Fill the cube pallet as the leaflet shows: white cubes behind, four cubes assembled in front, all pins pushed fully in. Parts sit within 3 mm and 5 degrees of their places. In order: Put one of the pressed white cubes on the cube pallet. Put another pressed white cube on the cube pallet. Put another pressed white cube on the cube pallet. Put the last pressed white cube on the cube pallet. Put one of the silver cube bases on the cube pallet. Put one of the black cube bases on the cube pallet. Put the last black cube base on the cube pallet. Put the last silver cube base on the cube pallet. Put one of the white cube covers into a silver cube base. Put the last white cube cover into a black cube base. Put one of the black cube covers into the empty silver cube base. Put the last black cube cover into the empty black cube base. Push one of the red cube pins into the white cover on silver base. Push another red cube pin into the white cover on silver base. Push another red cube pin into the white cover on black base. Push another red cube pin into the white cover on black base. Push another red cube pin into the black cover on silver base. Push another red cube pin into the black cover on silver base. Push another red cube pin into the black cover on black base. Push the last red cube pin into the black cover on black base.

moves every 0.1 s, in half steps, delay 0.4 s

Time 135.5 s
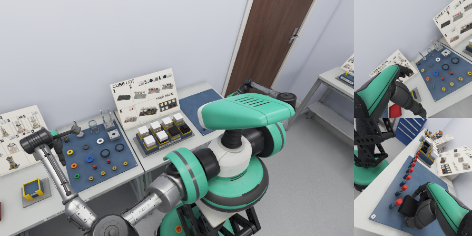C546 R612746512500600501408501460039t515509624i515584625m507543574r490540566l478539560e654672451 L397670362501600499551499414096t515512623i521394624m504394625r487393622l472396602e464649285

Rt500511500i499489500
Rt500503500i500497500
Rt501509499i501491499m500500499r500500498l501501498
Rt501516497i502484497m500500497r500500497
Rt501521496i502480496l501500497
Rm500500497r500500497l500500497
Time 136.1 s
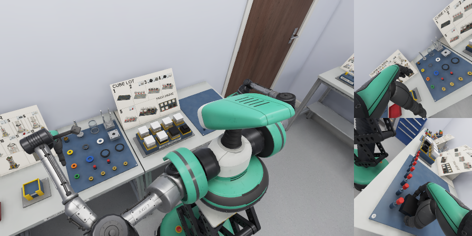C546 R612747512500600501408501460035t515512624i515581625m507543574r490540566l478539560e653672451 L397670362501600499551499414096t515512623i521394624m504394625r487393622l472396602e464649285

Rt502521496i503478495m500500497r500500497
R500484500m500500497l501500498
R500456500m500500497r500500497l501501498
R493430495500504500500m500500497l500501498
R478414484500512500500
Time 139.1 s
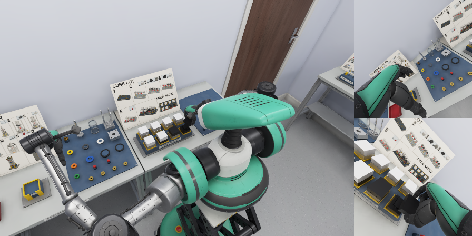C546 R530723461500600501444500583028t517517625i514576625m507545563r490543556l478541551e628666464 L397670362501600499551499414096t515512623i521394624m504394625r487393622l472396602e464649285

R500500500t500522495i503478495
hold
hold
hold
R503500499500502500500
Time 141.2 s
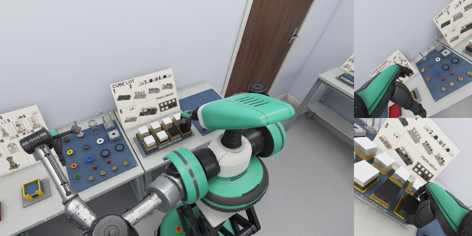C546 R526731458500600501448499585028t515517624i514576625m507545563r490543556l478541551e619670466 L397670362501600499551499414096t515512623i521394624m504394625r487393622l472396602e464649285

R501498498t500499500i500501500
Rt500498500i500501500
Rt500498500i500502500
Rt500497500i500502500
Rt500494500i500506500m500499504r500499502l500500502
Rt500495500i500505500m500499506r500498506l500499503
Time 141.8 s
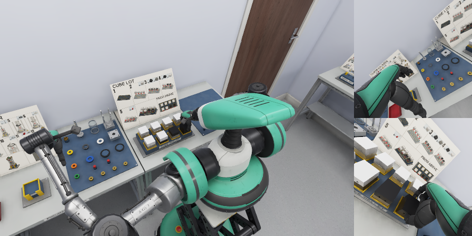C546 R526731458500600501448499585031t515515624i514578626m507545563r490543556l478541551e619670466 L397670362501600499551499414096t515512623i521394624m504394625r487393622l472396602e464649285

Rt500497500i501503500r500499505l501498506
Rm500500506
Rm500500506r500500502l500500503
Rr500500502l500500502
R502484501
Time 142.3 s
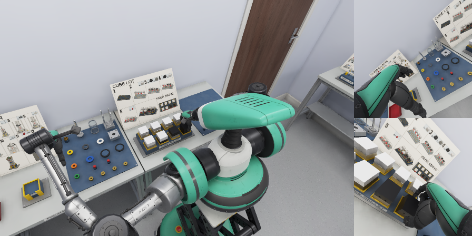C546 R526731458500600501448499585039t515510624i514584626m507544567r490541560l478541553e619670466 L397670362501600499551499414096t515512623i521394624m504394625r487393622l472396602e464649285

R501458503500498500500r500500502e509476499
R504450512500490500500l501500501
R507466525503476499500r500500502
R510488534503468497500r500499501l501500501
R510498539503464499500r500499501
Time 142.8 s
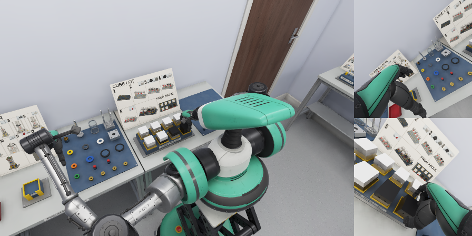C546 R526728458500600501448499585040t515509624i515584626m507544574r490541563l478539558e619670466 L397670362501600499551499414096t515512623i521394624m504394625r487393622l472396602e464649285

R512502538503464499500
R512504538503464499500
R511504537503462499500
R510504539503462499500
R512502538503464499500
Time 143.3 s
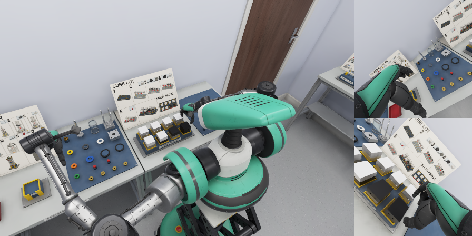C546 R528722465500600503431498572040t515509624i515584626m507544574r490541565l479539559e628666464 L397670362501600499551499414096t515512623i521394624m504394625r487393622l472396602e464649285

R512502538503464499500
R512502540504464500500e518494492
R510504539504464500500
R512502540503464499500
R512502538503462499500
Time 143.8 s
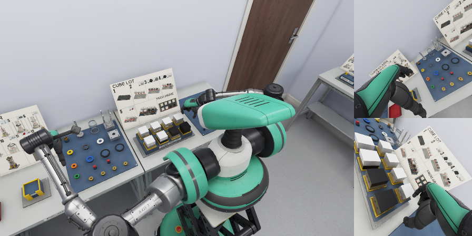C546 R532723476500600506409498542040t515509624i515584626m507544574r490540566l479539559e637666461 L397670362501600499551499414096t515512623i521394624m504394625r487393622l472396602e464649285

R512502538503462497500
R510502539505462498500
R510504539504464500500
R512504538503464499500
R510502534503468499500
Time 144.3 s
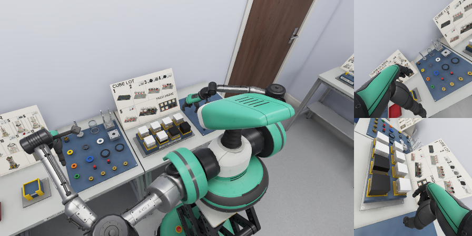C546 R535724486499600509401498510040t515509624i515584626m507544574r490540566l479539559e639666460 L397670362501600499551499414096t515512623i521394624m504394625r487393622l472396602e464649285

R506500526503474499500
R504500517503482499500
R503500508
hold
hold
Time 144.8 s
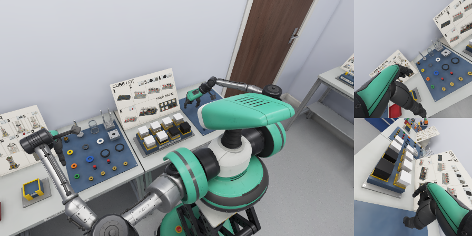C546 R537725496497599512402499479040t515509624i515584626m507544574r490540566l479539559e636669462 L397670362501600499551499414096t515512623i521394624m504394625r487393622l472396602e464649285

hold
B496499500
B485498501
B470495501
B457493502
B448491502
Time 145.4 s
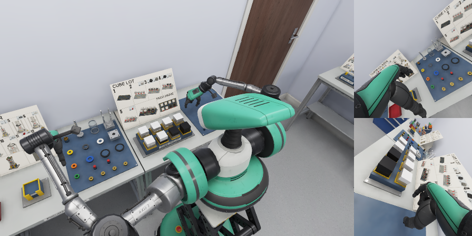C546 R538725498496599512404500474040t515509624i515584626m507544574r490540566l479539559e634669462 L397670362501600499551499414096t515512623i521394624m504394625r487393622l472396602e464649285

B445491503
B447491502
B454492502
B466494502
B481497501
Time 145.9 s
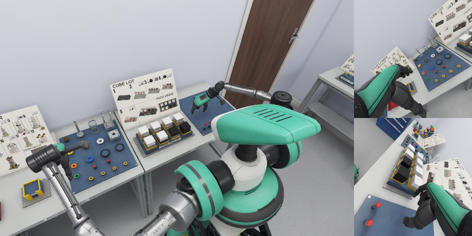C546 R550725482496599512404500473040t515509624i515584626m507544574r490540566l479539559e645669449 L410670345501600499552499415096t515512623i521394624m504394625r487393622l472396602e475649272

hold
hold
hold
hold
hold
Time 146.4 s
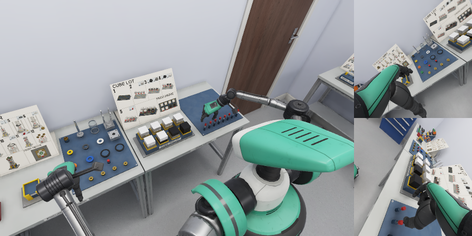C546 R562724467496599513404499473040t515509624i515584626m507544574r490540566l479539559e658669434 L423669329500600500552500415096t515512623i521394624m504394625r487393622l472396602e490649255

hold
hold
hold
hold
hold
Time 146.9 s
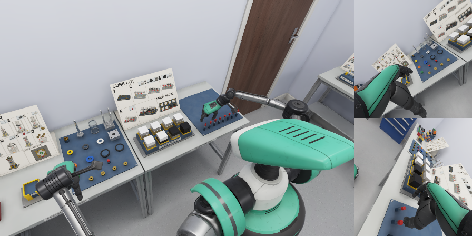C546 R561725468496599512404500473040t515509624i515584626m507544574r490540566l479539559e658669434 L422670330501600499552499415096t515512623i521394624m504394625r487393622l472396602e490649255

hold
Rt500498501i501504501m499500506
Rt500491501i503511501m498502524
Rt500483500i506518500m498525544
Rt500482498i506517498m500557544
